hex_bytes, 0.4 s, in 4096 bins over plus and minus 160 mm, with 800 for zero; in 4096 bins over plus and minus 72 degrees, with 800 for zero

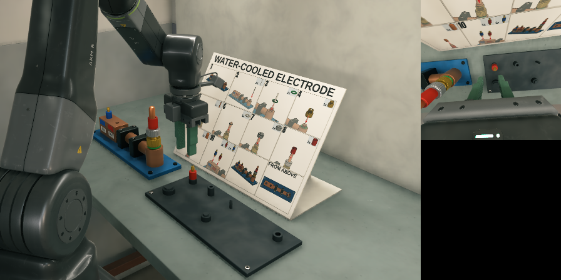R -56 449 926, 0 100 0, 62 0 -78, 34. Base. Camera 555, 0 42 91, 100 0 0

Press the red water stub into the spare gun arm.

84B8868E8800800800B1E800800800
